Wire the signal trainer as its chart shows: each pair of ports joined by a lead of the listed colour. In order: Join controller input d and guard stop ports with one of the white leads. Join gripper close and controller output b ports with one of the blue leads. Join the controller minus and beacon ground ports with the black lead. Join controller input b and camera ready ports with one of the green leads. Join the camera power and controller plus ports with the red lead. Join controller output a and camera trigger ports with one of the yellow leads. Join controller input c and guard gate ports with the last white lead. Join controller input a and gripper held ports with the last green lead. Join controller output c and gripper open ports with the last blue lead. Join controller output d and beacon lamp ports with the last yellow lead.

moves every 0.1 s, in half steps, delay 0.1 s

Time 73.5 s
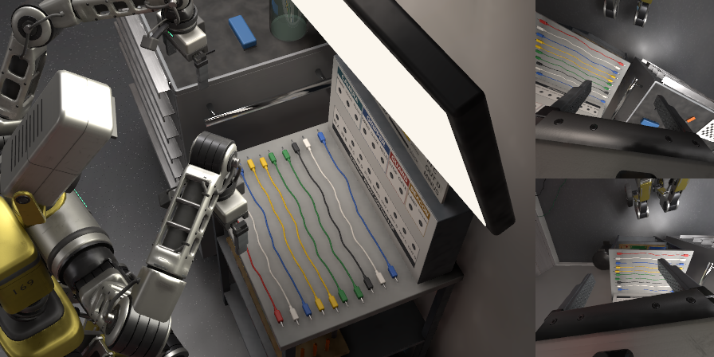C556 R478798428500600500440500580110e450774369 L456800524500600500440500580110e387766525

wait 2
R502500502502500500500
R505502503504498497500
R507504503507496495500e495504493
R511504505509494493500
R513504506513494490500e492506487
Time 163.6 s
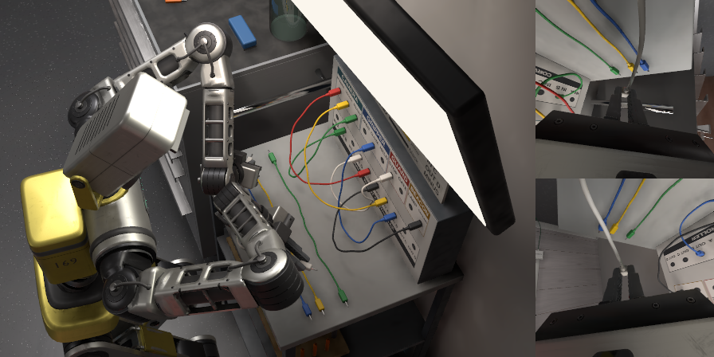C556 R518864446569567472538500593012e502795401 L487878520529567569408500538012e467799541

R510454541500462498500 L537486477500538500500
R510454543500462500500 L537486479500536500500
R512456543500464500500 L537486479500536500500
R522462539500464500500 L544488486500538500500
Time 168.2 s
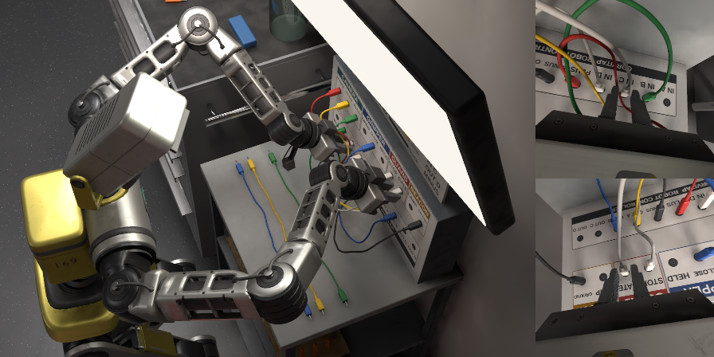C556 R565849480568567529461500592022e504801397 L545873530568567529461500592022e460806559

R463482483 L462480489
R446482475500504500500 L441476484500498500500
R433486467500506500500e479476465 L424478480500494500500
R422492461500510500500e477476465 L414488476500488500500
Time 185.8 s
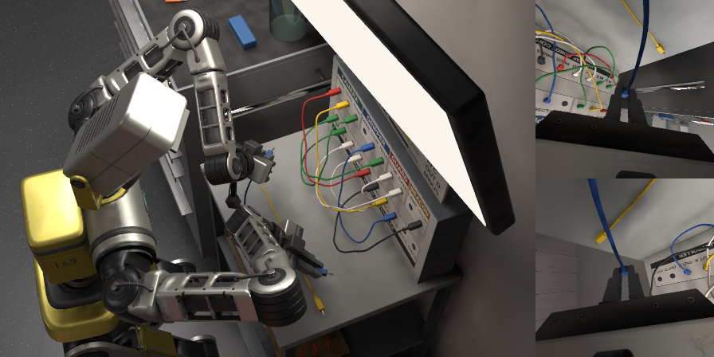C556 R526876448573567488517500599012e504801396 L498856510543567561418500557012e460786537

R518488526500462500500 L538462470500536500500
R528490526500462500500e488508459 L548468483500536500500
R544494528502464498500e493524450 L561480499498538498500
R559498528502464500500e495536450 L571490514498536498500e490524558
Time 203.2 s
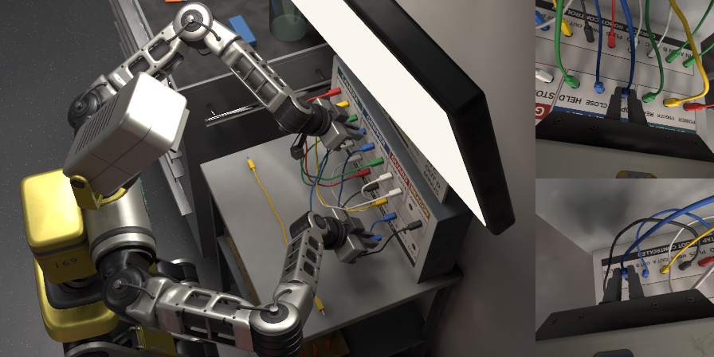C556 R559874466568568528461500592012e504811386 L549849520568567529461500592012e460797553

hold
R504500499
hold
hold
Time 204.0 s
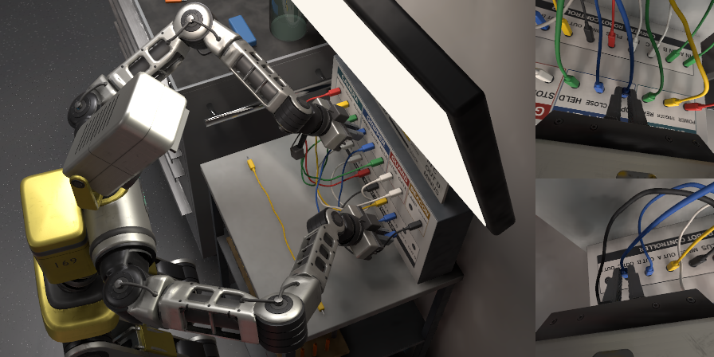C556 R565875468567568528462500592012e505812389 L549849520568567529461500592012e460797553

R519502507
R519502507
R526502510500500498500
R528502510501500496500
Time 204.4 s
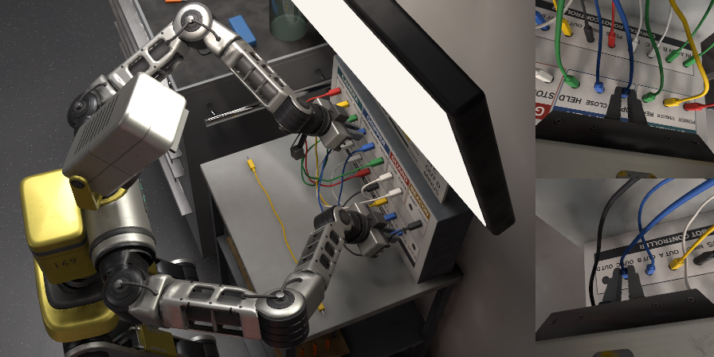C556 R568875469567569528462500592012e506812391 L549849520568567529461500592012e460797553

R527500508
hold
R525500508
hold
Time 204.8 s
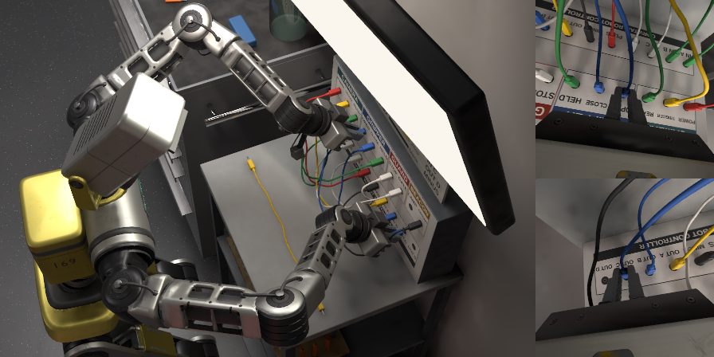C556 R569875470567569528462500592012e506813392 L549849520568567529461500592012e460798553

R523500507501500496500
R523498507498500502500
R523496507497500507500e501484520
hold
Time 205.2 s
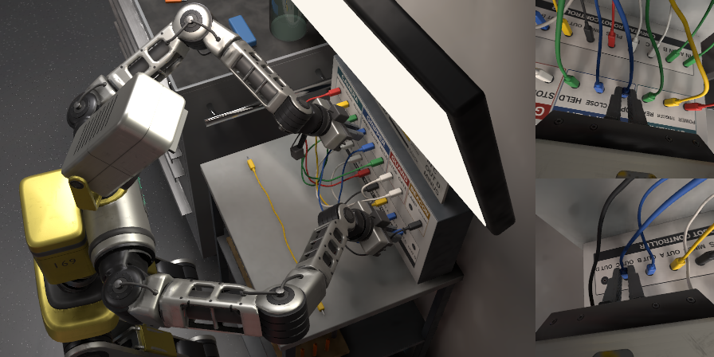C556 R570875470564572526462500592012e506811394 L549849520568567529461500592012e460797553

R515498506503500493500
R515500506506500485500
R515502506509500479500
R515502504508498483500
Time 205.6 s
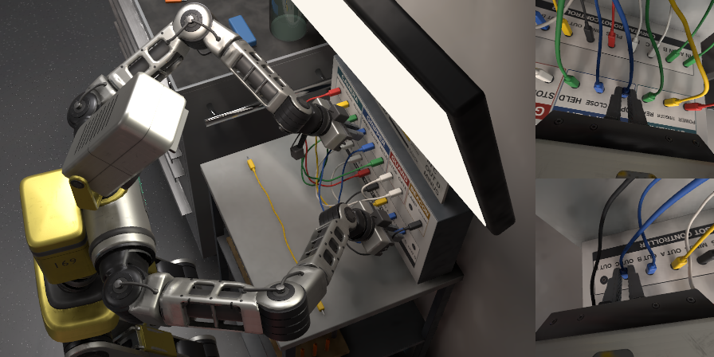C556 R570875470567569527462500593012e506811394 L549849520568567529461500592012e460797553

R513502504505498489500
R513502504500500500500
R513500504497500507500
R513500504
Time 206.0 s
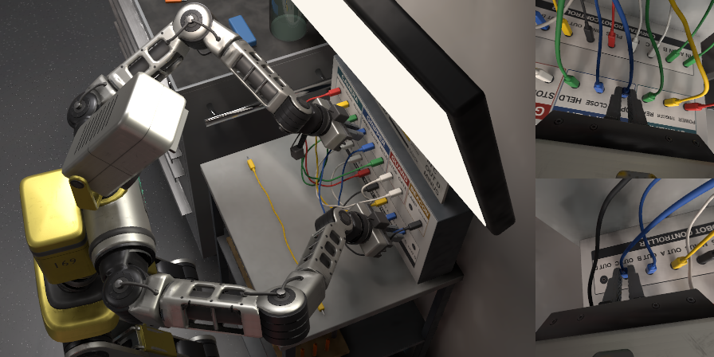C556 R570875470569566529462500592012e506812392 L549849520568567529461500592012e460797553

R513500504500500500500
hold
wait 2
R515502506
R519502507
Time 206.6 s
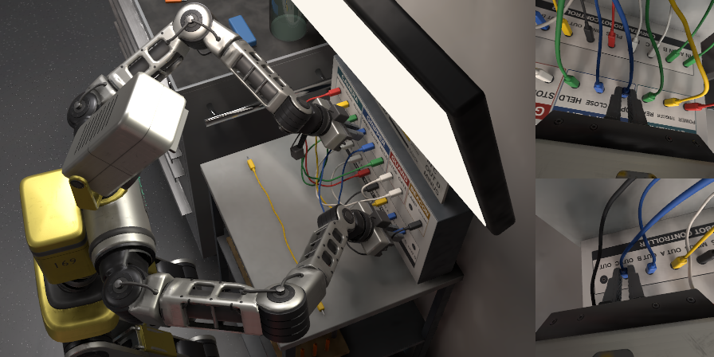C556 R570875470568568528462500592012e506811393 L549849520568567529461500592012e460797553

hold
hold
R508500501502500500500
R498500498500500500500
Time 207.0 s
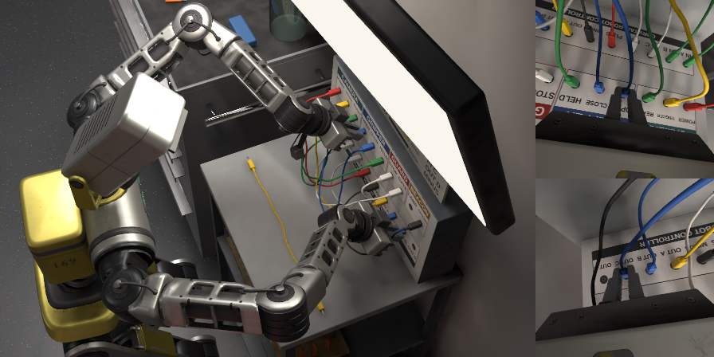C556 R570875470567568528462500592012e506811393 L549849520568567529461500592012e460797553

R496500499500500500500
hold
hold
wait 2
R500500500500500500510 L502500500502502498510
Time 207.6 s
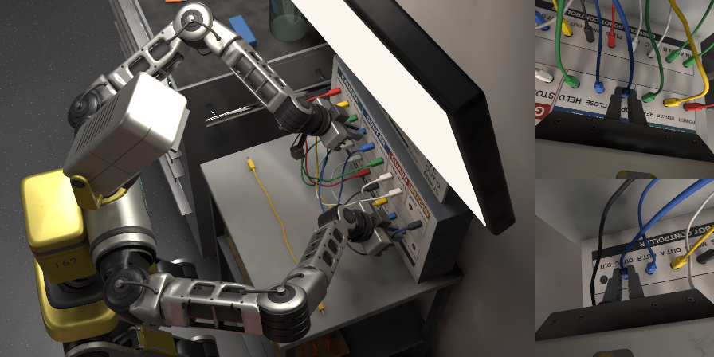C556 R570875470567568528462500592012e506811393 L549849520568567529461500592012e460797553

L500500500
R498496498 L494500499500500500500
R492492497 L490496497
R479484491 L477488491
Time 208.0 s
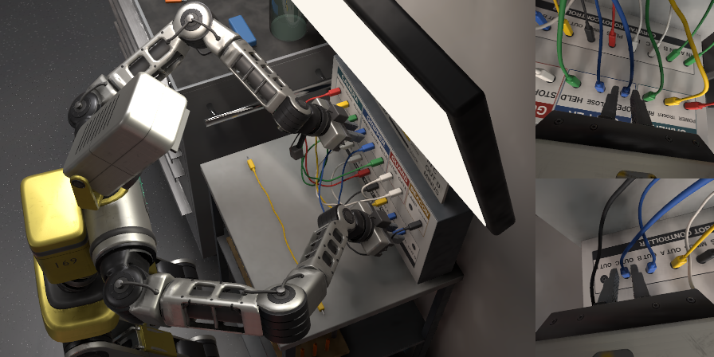C556 R569874470567568528462500592022e506811392 L548848520569566529461500592022e460797553

R464478485 L462484487e484476502
R445476480500502498500 L443482480500496500500
R429480472502506498500 L428486476500494502500
R420490465502512498500e481486464 L415494470500488502500
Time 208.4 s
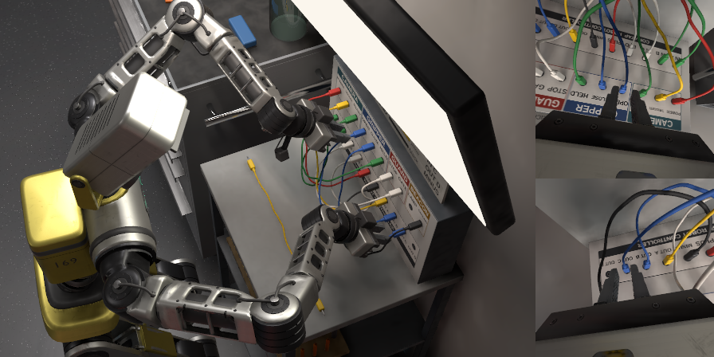C556 R560870466568568527463500593022e504808387 L539845516569566530460500592022e457792554

R416500462500518498500 L406502467500482502500
R413510458500522500500 L404510465500478500500
R417518455500528500500 L404516467500472500500
R427524458500530500500 L411522474500470502500
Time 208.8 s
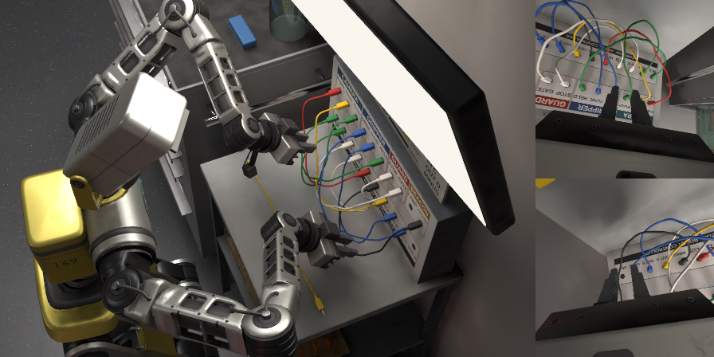C556 R539871456573567516479500598022e501807380 L516846508563566541445500584022e455786549

R438526462500532500500 L421530485500468502500e516488455
R457528468498534500500 L438544503500466502500e521500463
R474530475498536502500 L456554520500464500500e527516474
R489530481500538502500 L471564534500464500500e528528486
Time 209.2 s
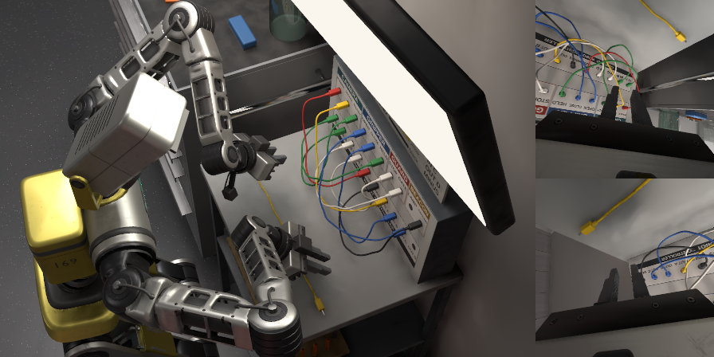C556 R530876449575566500500500600022e503809384 L503853508552567553429500570022e458785542

R500528484500538500500 L478570542500464502500e527536494
R504528483498536500500 L482572545500462502500e526540498
R504528483498536500500 L482570547500462500500
R504528483500538500500 L482570545500464500500
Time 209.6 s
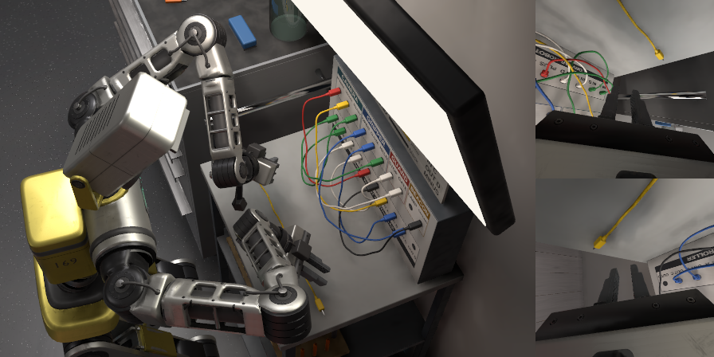C556 R530883445571567476532500595022e508815395 L497870518532567567410500544022e465795540

R502526486500538500500 L482570545500464500500
R502526486500536500500 L482568545500464500500
R502524486500536500500 L482562541498464500500
R498522486500536500500 L482552533498464500500
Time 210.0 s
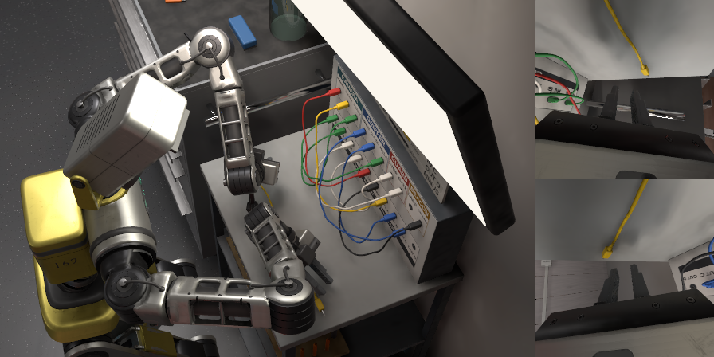C556 R530888442563567460554500584022e509819400 L494884527515567573402500521022e469803542

R496516488500536502500e504506526 L483538525500464500500
R493510491500536502500e502494530 L486524516500466500500
R491506493500536500500e501486534 L485512508500466500500
R489506492500536500500e500490528 L484506504500466500500
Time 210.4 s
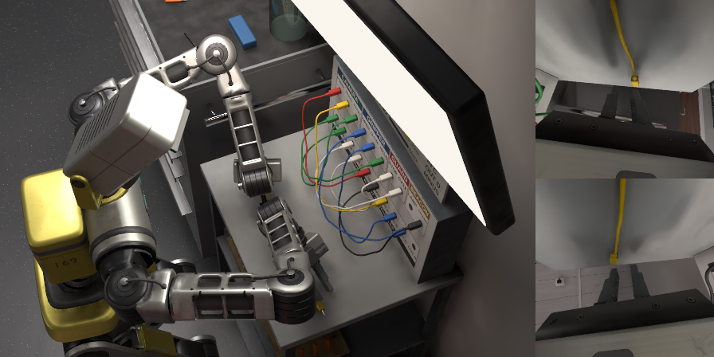C556 R529891440549567444575500566022e510821406 L490891532495567574400500494022e470810544

R489504493502536500500e499496524 L486506502500466500500
R491506493500532500500e499496522 L488504502500470500500
R493504495500528500500e499492518 L488504502500476500500
R493502497500520500500 L492502501500482500500
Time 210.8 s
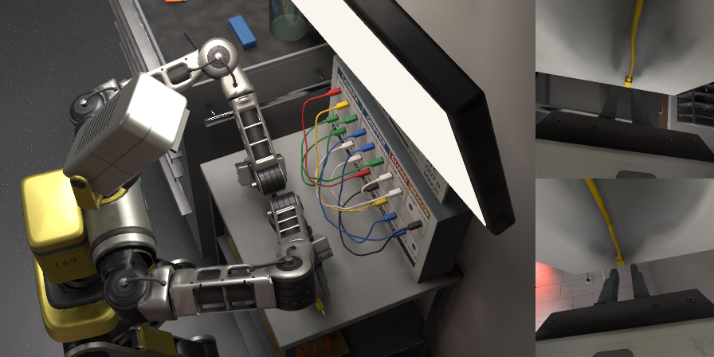C556 R527892438533567433590500544022e510820412 L487892532478567571405500470022e471814545

R496500499500512500500 L496500501500488500500
R498502498 L498500500
hold
R500500500500500500500
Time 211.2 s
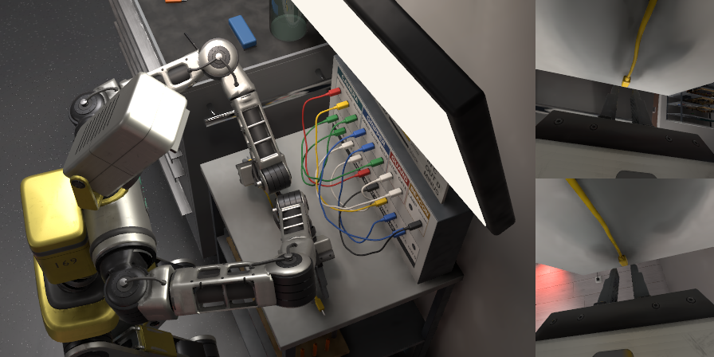C556 R526893438528567431593500537022e510820413 L486892532472567569407500463022e471815545

hold
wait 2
R502510498 L500510500
R502518498 L502520502500498500500
R502522498 L502524502
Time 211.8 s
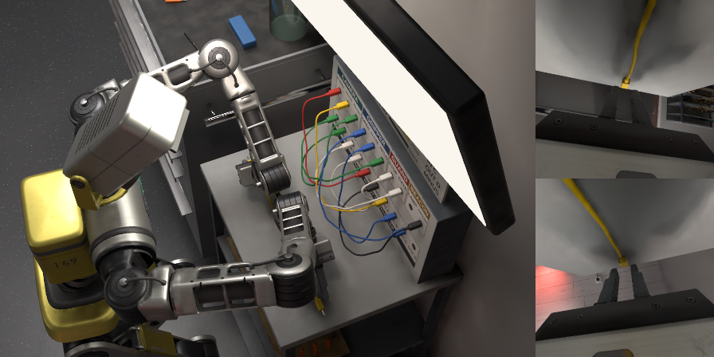C556 R526894438528567431593500537022e510820413 L486894532472567569407500463022e471815545

R500520498 L500520502500498498500
R500512500 L500512500
R500504500
L500502500
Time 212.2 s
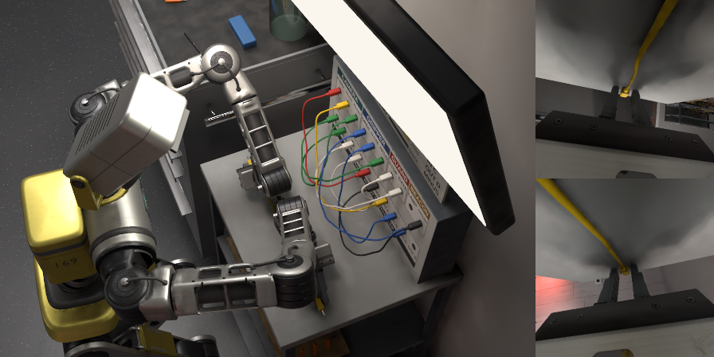C556 R526897437528567431593500537022e510822414 L487897533472567569408500462022e472818545

hold
R500500500500500500478 L500500500500500500478
hold
hold
hold
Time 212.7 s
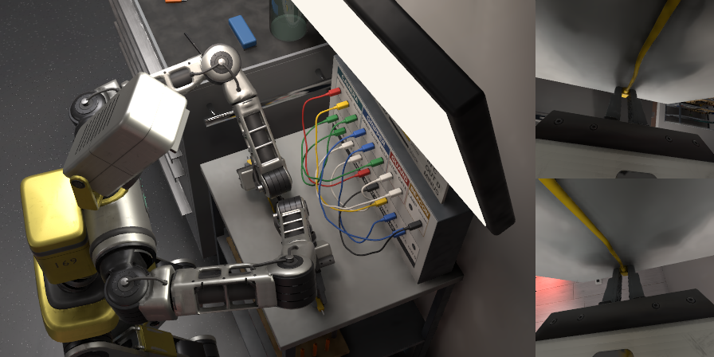C556 R526897437528567431593500537012e510822414 L487897533472567569408500462012e472818545

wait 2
R500498500
R500492500 L498494500
R498484498500498500500 L498484500500502500500
R500476498500494500500 L500472498500506500500
R502468498500490498500 L503464493502510498500
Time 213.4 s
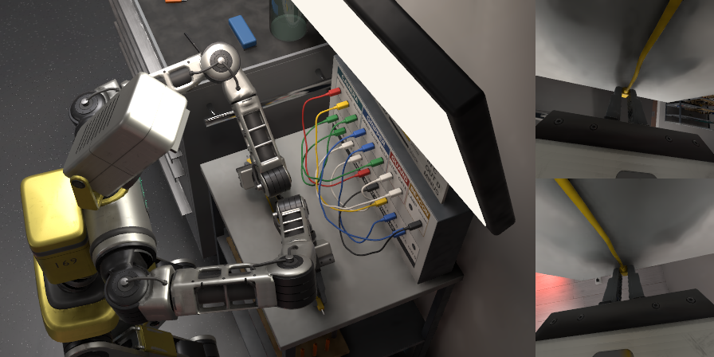C556 R526895437529567431592500538012e510820412 L486895533473567569407500463012e471816545

R505466495502482498500 L509458491502516498500
R511468494502476498500 L512456488501524496500
R514472496501470496500 L518456485501530494500
R516474498501466496500 L522460483501532494500
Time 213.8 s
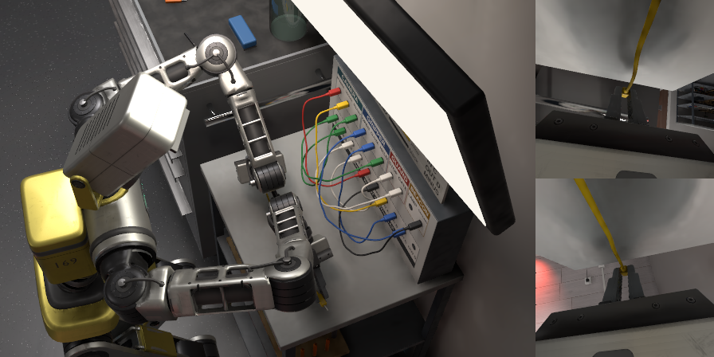C556 R528888436540567437586498552012e509814407 L488886530485567573403503477012e470808544

R518476499503464495500 L523460480501532494500
R516478500503464495500 L527460474501534494500
R512480500503466495500 L529462462501534494500
R510482501506466497500 L531464449501532492500
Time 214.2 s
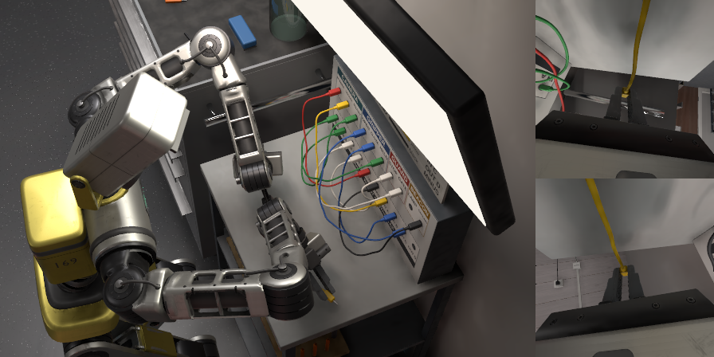C556 R531883436557567452568494573012e507808400 L494877525507567574400508503012e468802541

R510484497506468497500 L535462434499530492500
R507486495505470495500 L537462422499530492500e500462441
R505488495505470495500 L538464416497530492500e494454430
R507490491506470497500e480512430 L540462411497530490500e493466438
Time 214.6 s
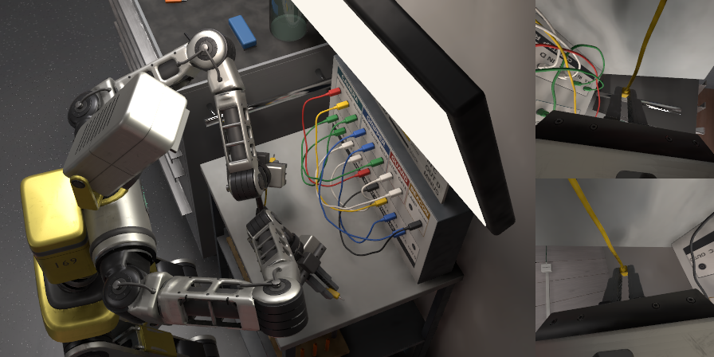C556 R533880436568567468551489585012e504806392 L501870512526566571404513523012e469797533

R508488487506468497500e473528411 L540462411497532490500
R510488482508468497500e462530404 L540460411497534492500
R510488482508468499500e452532404 L540458411495534493500
R510488482506468499500e444540403 L540460411495534491500
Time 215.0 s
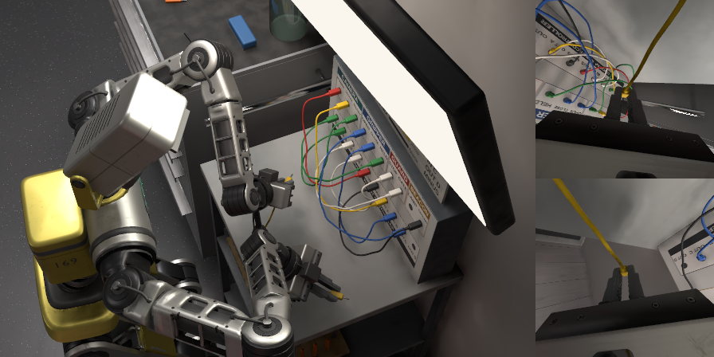C556 R535877433574566491526483595012e496812369 L511860490548565558415521548012e467791519

R510488484508468497500e437542412 L540462413495532491500e503502475
R510488488508468499500e437540424 L540462415493532493500
R514490500506466499500e446534445 L548466423493532495500
R522492511504466499500e463526467 L555472432495534495500
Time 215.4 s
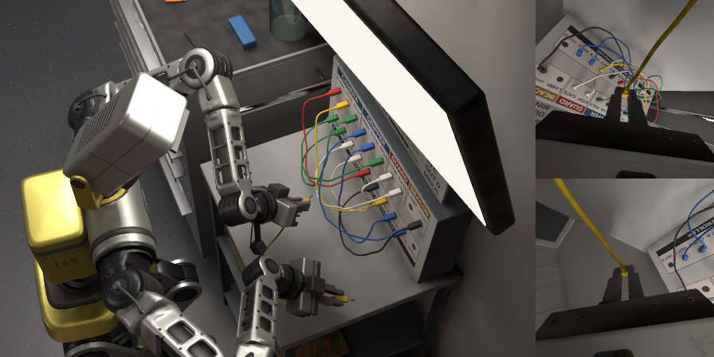C556 R537874430574566513502478598012e483820353 L520851471564564541430528566012e468791513

R533496530504466499500 L567482446497534496500
R543498546502466500500 L578490463498534498500
R555500561500468500500 L588500481498534498500
R564502566500472500500 L595502499498530498500
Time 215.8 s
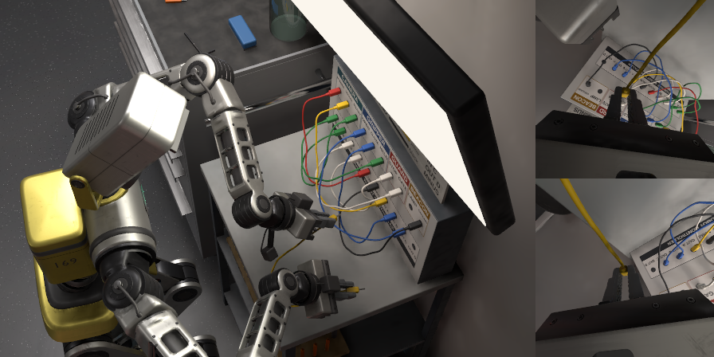C556 R545873438568565533477476594012e485820355 L535848461574564523449530581012e470794514

R571502561500478500500 L595504515500522500500
R574502554502486500500 L592504523500514500500
R570500549502492500500e545480562 L581504527500508500500
R557500542e539484559 L564504527500504500500
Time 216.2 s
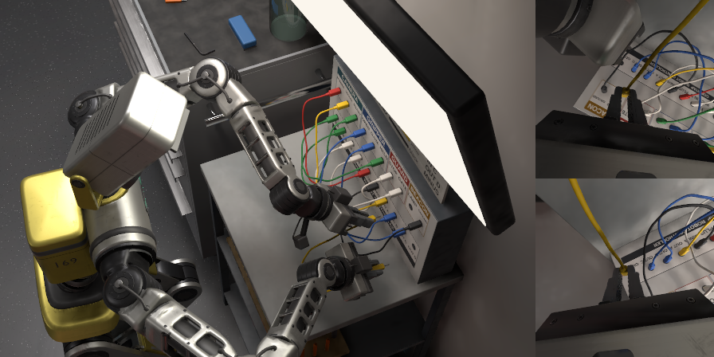C556 R561874451563565543463476590012e496816367 L556848464576564512461530587012e473802515

R539500531 L543502520
R521500519500500500500 L524502513
R507500509 L511502507
hold
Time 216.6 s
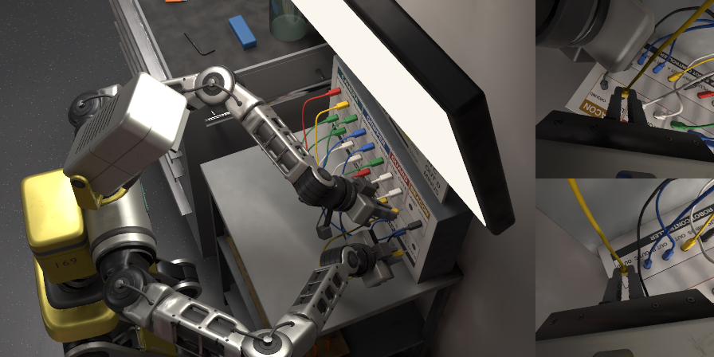C556 R568874457562565544462476589012e499815373 L564849467576564511463530588012e474805515

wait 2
R500500500
R502500500
R508500503 L507500503498502498500
R515502508 L513500506
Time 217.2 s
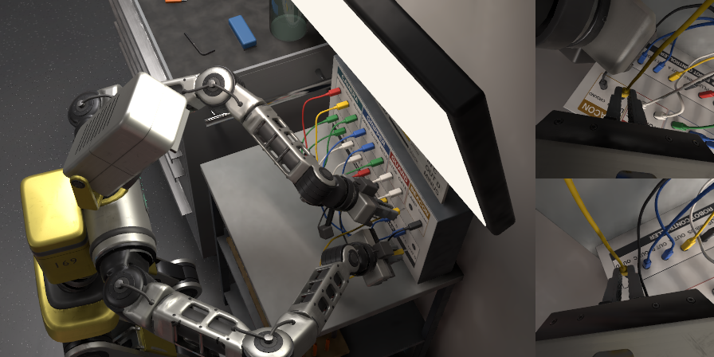C556 R569874457562565544462476589012e500815374 L564849467577564510463531588012e474805515

R518502510 L517500508
R517500508 L517500506
R519500507 L519502505
R521500507 L521502509
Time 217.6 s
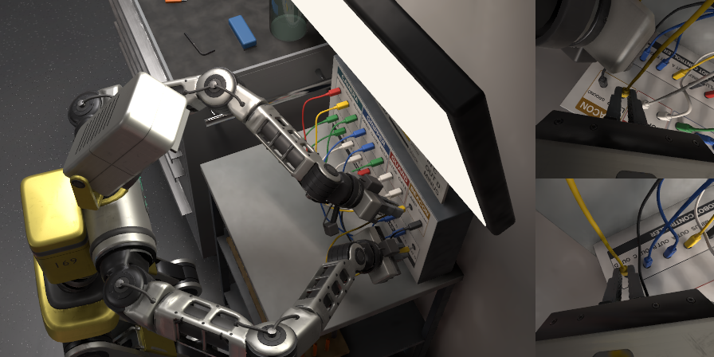C556 R572874459562565544462475589012e501815377 L567849469577563509463531588012e475806515

R527502508500502498500 L526500510502500498500
R530502510501502496500 L528500512501500496500
L526500510
R519502505
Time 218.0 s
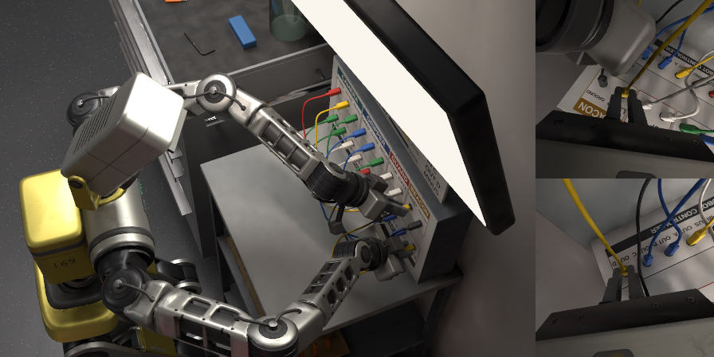C556 R574874460562565544463476589012e502816380 L570849470577564509463531588012e475809513

L517500508
hold
R517502506 L515500508
R508500501500500498500 L507500503500500498500
R497500496500500500500 L496498501500500500500
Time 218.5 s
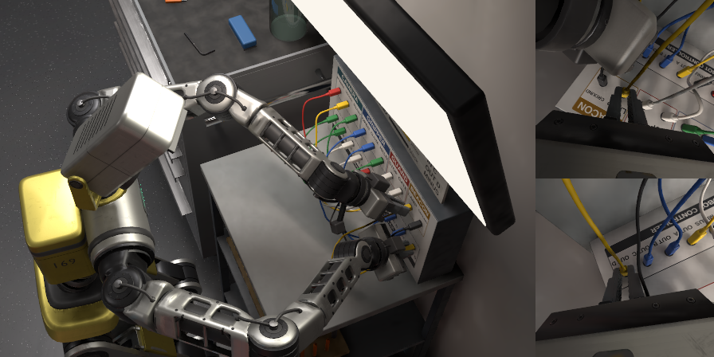C556 R574874460562565544463476589012e503816380 L570849470577563509464531588012e475809513

L494498499
R498500498
R498500498
hold
R498500498498500500510 L496498501500500500510
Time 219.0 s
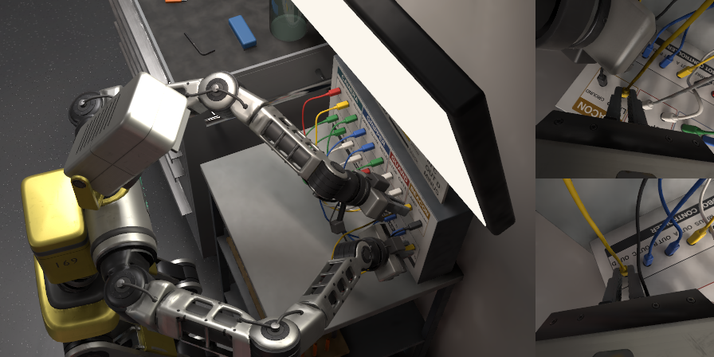C556 R574874460562565544462475589012e502816379 L570849470577563509464531588012e475808514

R500500498 L498498500
R502500498 L500498500
R500496498 L498496500
R491490495 L490494497
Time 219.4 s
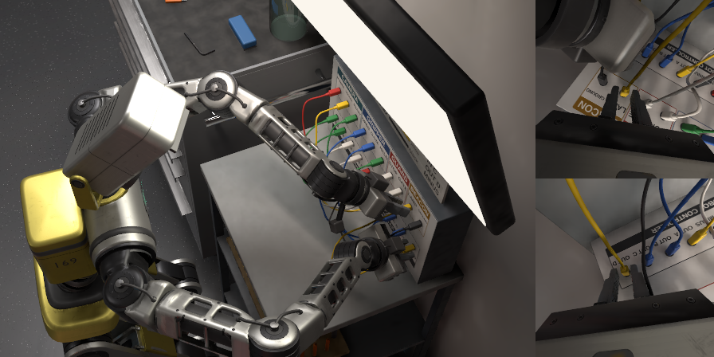C556 R575874460562565544462476590022e502815379 L570849470577563509464531588022e475807514

R476482485 L473486494
R460478475 L456482486500498500500
R440474464500502500500 L436480479
R425474456498502502500e454490436 L419482471501498504500
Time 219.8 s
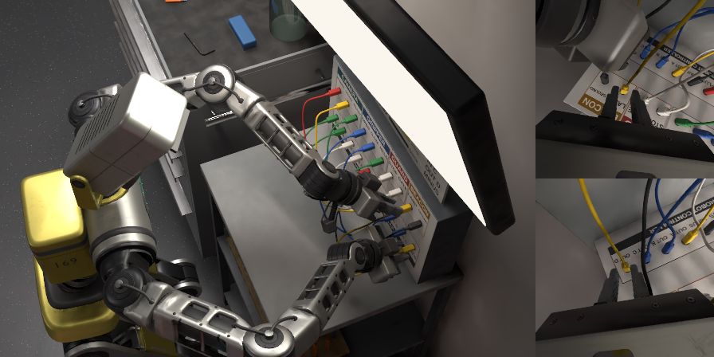C556 R568870455562565543463476590022e497814370 L563846468577563510463532588022e473801517

R412478452497502505500e449492437 L404484467501498506500
R404482451493502505500e445498437 L396488468503498508500
R408482461491500505500e450502449 L399492484506500511500
R416480476490500503500e463498465 L404494504508500513500
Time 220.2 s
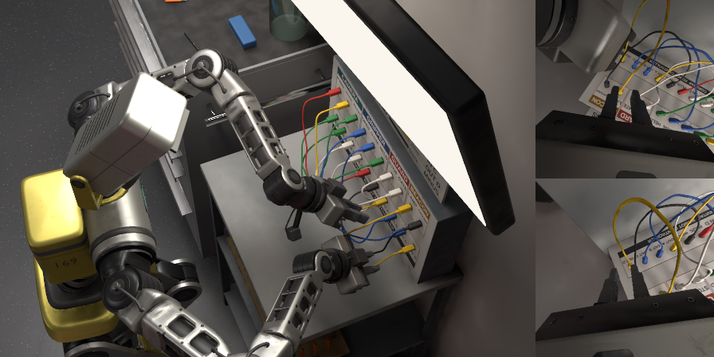C556 R551866446562567541464478591022e488813359 L544843462575565511462529588022e470794518

R427474498488500504500 L414498534508500511500
R438466517488498502500 L422502560509502509500
R446462534488496500500 L429504581511502508500
R453460541490496499500 L432504589511502508500
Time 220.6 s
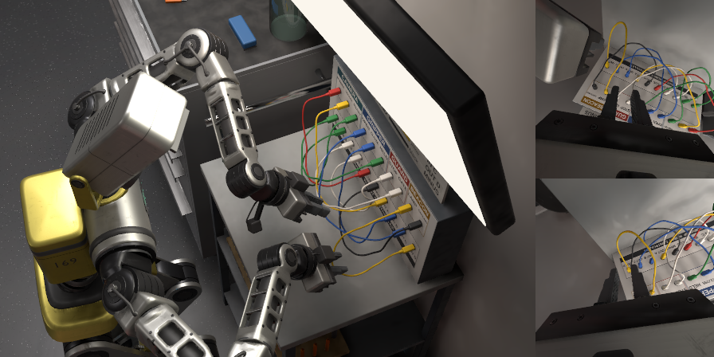C556 R535860444560571536464484592022e484811356 L525842468570570514461521590022e464787527

R459462540492498499500 L439504583509502509500
R464466533492498499500 L450504572509502507500
R475478524494498499500 L465504551507502505500
R486486514 L478502533505500503500
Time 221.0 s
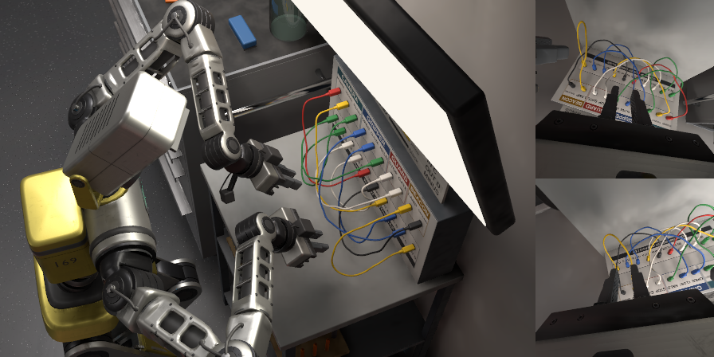C556 R525851453561573531462492592022e488800365 L511842487567572518462512592022e456784545

R495494507 L490502516
hold
R500500500
hold
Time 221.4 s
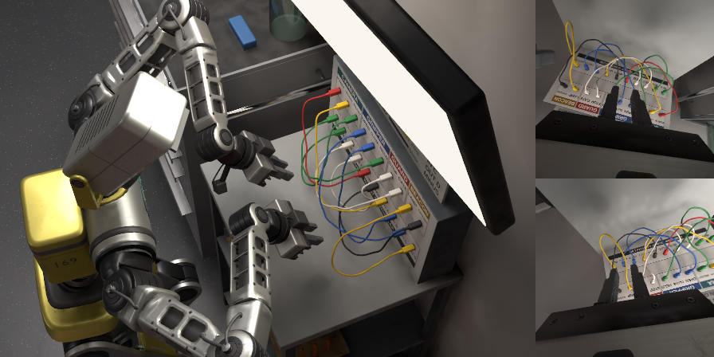C556 R523849454561573531462492592022e488800366 L509843490566572519462510592022e455783546

hold
hold
hold
hold
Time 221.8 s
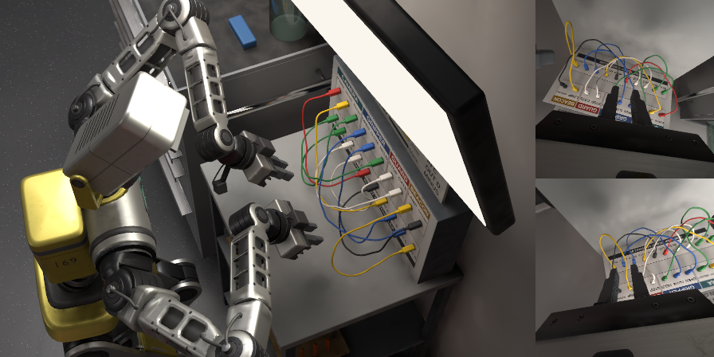C556 R523850454561573531462492592022e488800366 L509843490566573519462510592022e455783546

hold
hold
hold
hold
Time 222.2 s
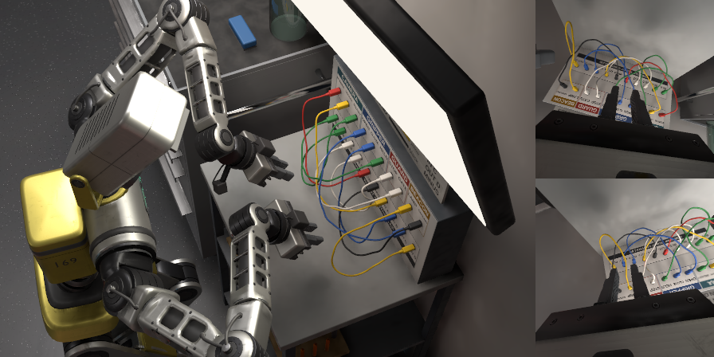C556 R523850454561573531462492592022e488800366 L509843490566573519462510592022e455783546

done
